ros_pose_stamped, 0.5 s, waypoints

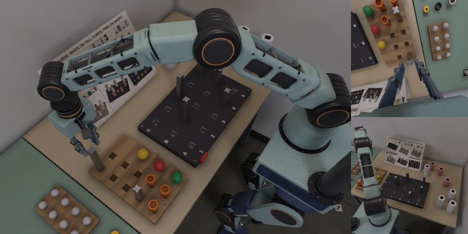R 533 403 194, -1 0 -100, -1 100 0, 36. Camera 84 574 929, 33 -46 -82, -80 -59 0
pose: {position: {x: 0.5329, y: 0.4029, z: 0.1936}, orientation: {x: 0.004, y: -1.000, z: -0.002, w: 0.003}}
gripper: {position: 0.0361}

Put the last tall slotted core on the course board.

pose: {position: {x: 0.5354, y: 0.4028, z: 0.1361}, orientation: {x: 0.008, y: -1.000, z: -0.005, w: -0.001}}
